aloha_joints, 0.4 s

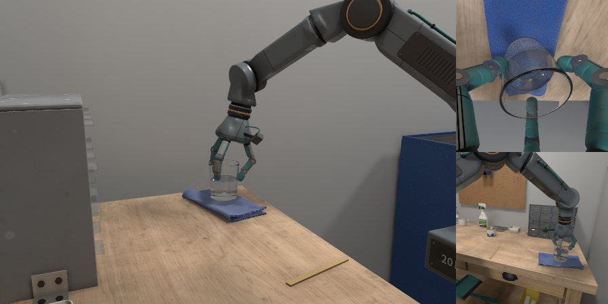R joints 54 45 75 -3 58 -63, 465 -494 88, 24 -5 -97, 94 -23 25, 70, tips 0 -42 146, 38 21 146, -38 22 146. Torso joints 521. Camera 806 414 339, -35 -91 -20, -93 36 -1
[0.949, 0.781, 1.316, -0.054, 1.019, -1.108, 0.50, 0.000, -0.042, 0.146, 0.038, 0.021, 0.146, -0.038, 0.022, 0.146, 0.521]

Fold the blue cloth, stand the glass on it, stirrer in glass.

[0.949, 0.800, 1.336, -0.035, 0.970, -1.102, 0.39, 0.000, -0.021, 0.140, 0.009, 0.007, 0.136, -0.008, 0.005, 0.136, 0.521]
